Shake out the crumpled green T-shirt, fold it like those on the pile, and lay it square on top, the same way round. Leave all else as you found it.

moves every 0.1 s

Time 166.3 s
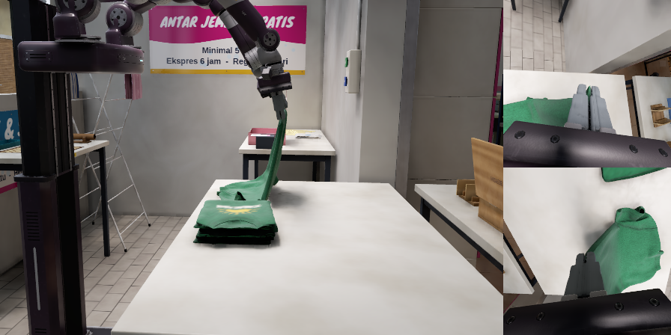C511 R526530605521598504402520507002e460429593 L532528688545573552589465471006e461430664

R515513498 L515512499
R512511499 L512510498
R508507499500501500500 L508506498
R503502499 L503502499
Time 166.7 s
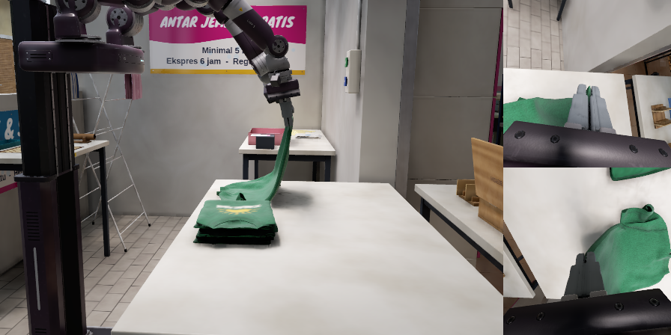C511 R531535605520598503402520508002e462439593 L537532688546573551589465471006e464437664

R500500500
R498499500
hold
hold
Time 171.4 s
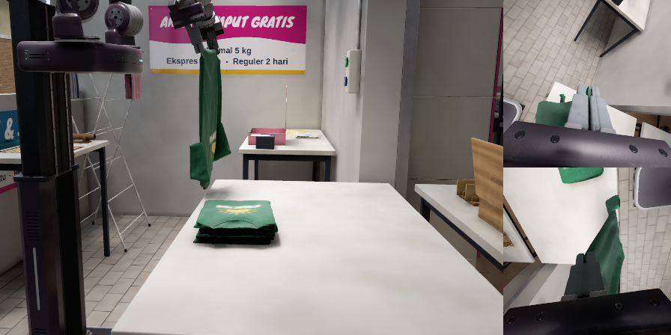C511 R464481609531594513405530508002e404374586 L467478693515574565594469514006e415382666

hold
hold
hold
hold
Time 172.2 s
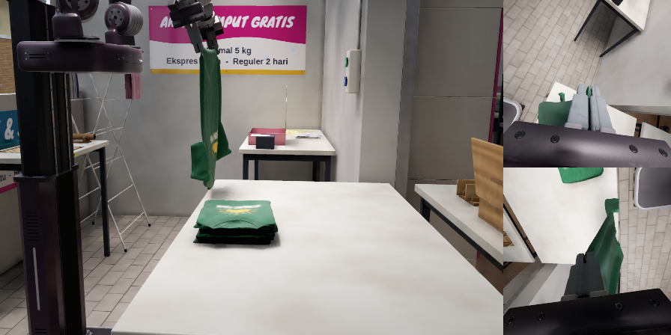C511 R464481609531594513405531508002e404374586 L467478693515574565594469514006e415382666

hold
hold
hold
hold
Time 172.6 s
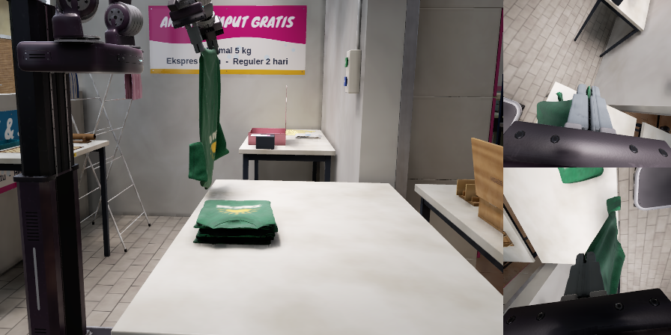C511 R464481609531594513405530508002e404374586 L467478693515574565594469514006e415382666

hold
hold
hold
hold
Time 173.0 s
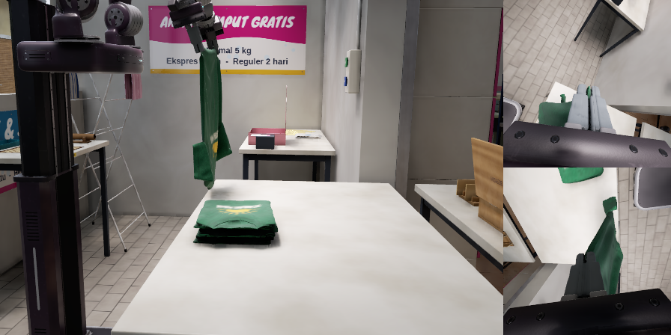C511 R464481609531594513405531508002e404374586 L467478693515574565594469514006e415382666

hold
hold
hold
hold
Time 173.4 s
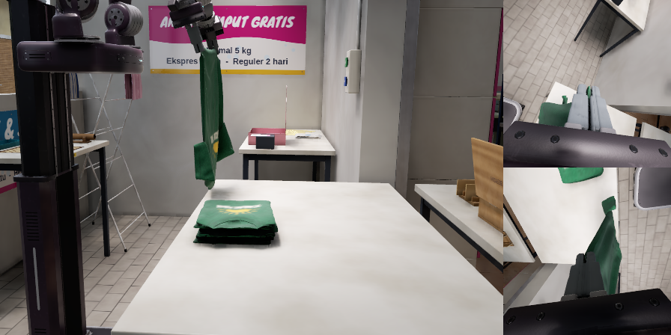C511 R464481609531594513405530508002e404374586 L467478693515574565594469514006e415382666

hold
hold
hold
hold
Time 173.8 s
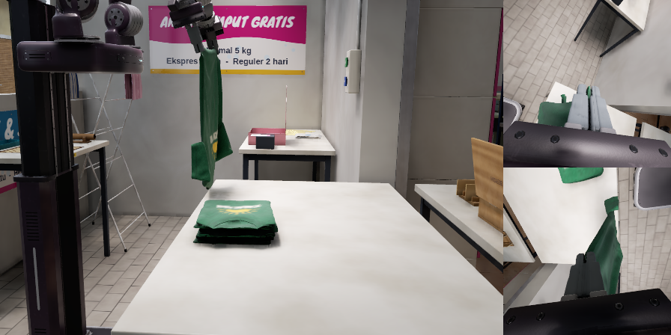C511 R464481609531594513405530508002e404374586 L467478693515574565594469514006e415382666

hold
hold
hold
hold
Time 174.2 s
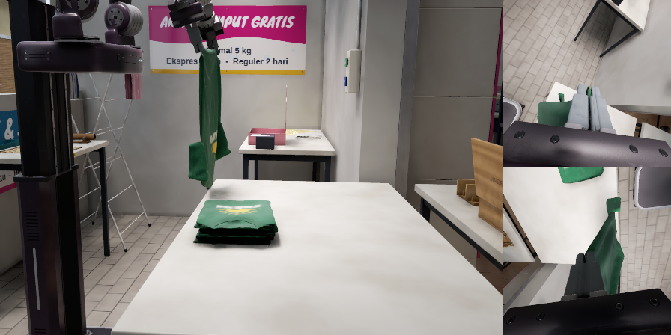C511 R464481609531594513405530508002e404374586 L467478693515574565594469514006e415382666

hold
hold
hold
hold
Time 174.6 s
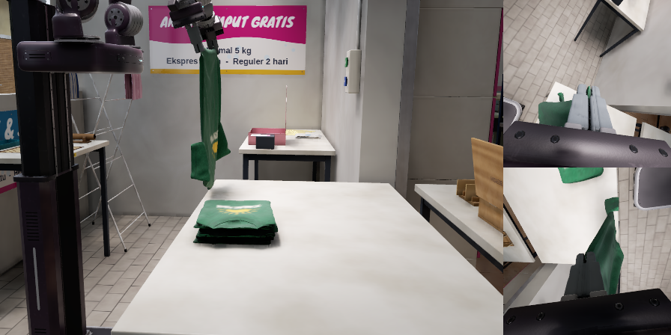C511 R464481609531594513405530508002e404374586 L467478693515574565594469514006e415382666

hold
hold
hold
hold
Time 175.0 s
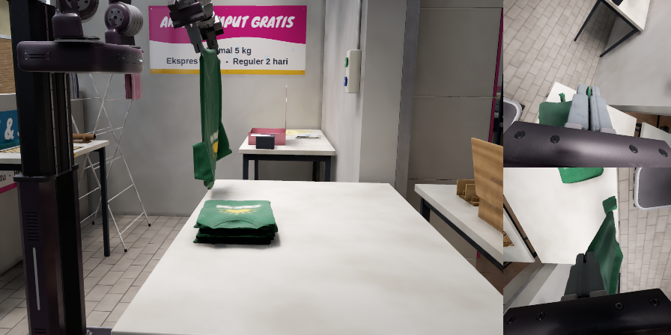C511 R464481609531594513405530508002e404374586 L467478693515574565594469514006e415382666

hold
hold
hold
hold
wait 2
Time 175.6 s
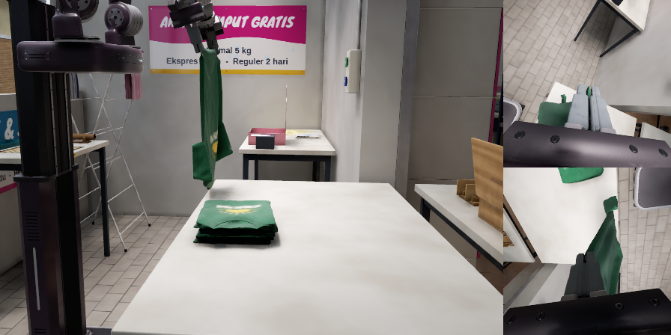C511 R464481609531594513405530508002e404374586 L467478693515574565594469514006e415382666

hold
hold
hold
hold
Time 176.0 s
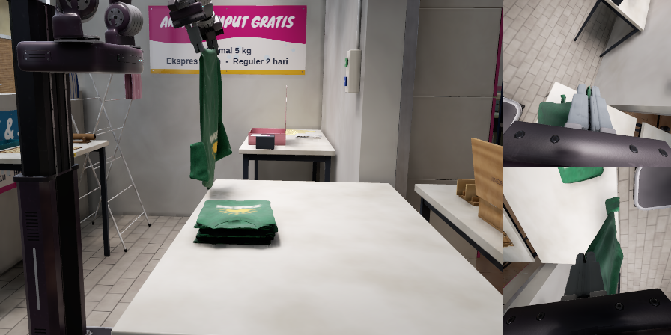C511 R464481609531594513405530508002e404374586 L467478693515574565594469514006e415382666

hold
B495500500
B482500500
B466500500
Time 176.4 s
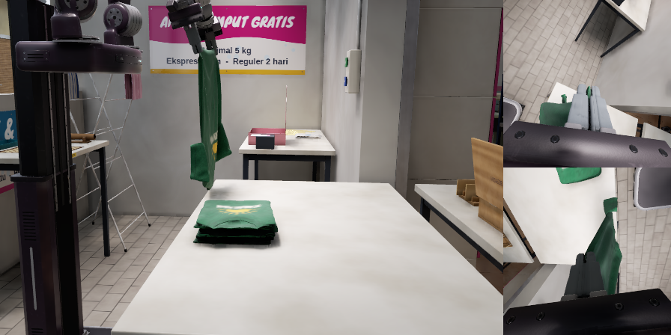C511 R461481609531594513405530508002e400374586 L464479693515574565594469514006e412382667

B455500499
B451500499
B457500500
B470500500
